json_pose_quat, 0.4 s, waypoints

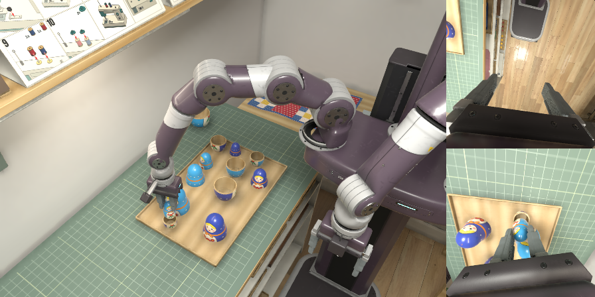R 338 -544 113, -1 1 -100, 29 -96 -1, 29. L 349 -29 299, 0 0 -100, 0 100 0, 94. Base. Camera 862 0 1071, -60 -39 -69, -55 84 0
{"right": {"position": [0.338, -0.544, 0.113], "rotation": [0.005, -0.989, -0.148, 0.002], "gripper": 0.029}, "left": {"position": [0.349, -0.029, 0.299], "rotation": [0.001, 0.000, -1.000, -0.001], "gripper": 0.094}, "base": [0.000, 0.000, 0.000]}

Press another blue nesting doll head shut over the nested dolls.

{"right": {"position": [0.340, -0.545, 0.101], "rotation": [0.002, -0.988, -0.157, 0.002], "gripper": 0.000}}
